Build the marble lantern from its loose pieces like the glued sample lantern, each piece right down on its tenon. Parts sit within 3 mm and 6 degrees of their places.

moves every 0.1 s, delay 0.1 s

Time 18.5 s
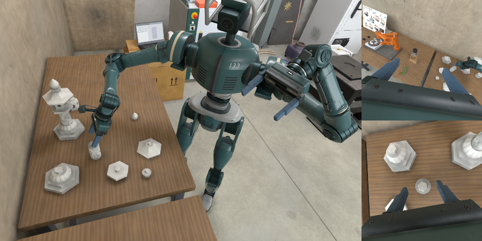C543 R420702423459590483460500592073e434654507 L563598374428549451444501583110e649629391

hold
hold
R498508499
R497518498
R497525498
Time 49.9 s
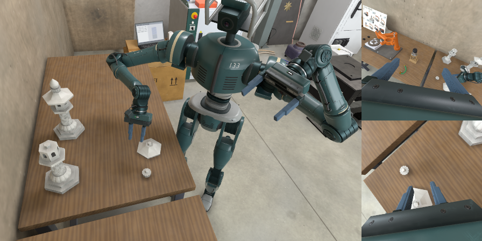C543 R471701425493591459401500516043e435655511 L563598374428549451445501583110e649629391

R526524530501491499500
R520522524501495500500
R512516515500498500500
R506511507
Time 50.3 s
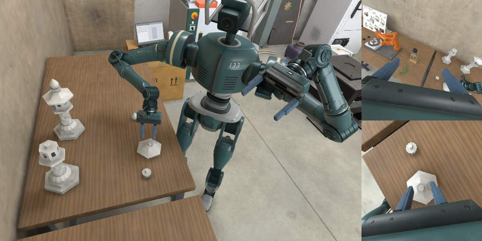C543 R482711437498591459400500505043e436656518 L563598374428549451445501583110e649629391

R502507503
R501505501
hold
R500501500
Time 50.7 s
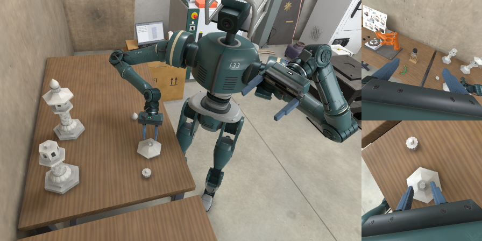C543 R483714438499591459400500505043e437657519 L563598374428549451444501583110e649629391

hold
hold
R500507498501500500500
R499514496
R499516496501500500500
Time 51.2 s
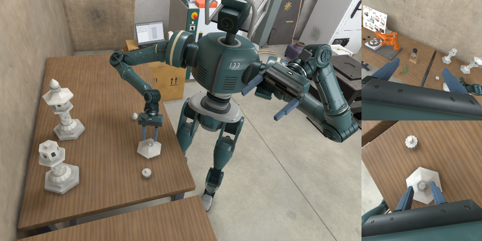C543 R483716438499592460400501505043e437658519 L563598374428549451444501583110e649629391

R500515497
R500509498
hold
hold
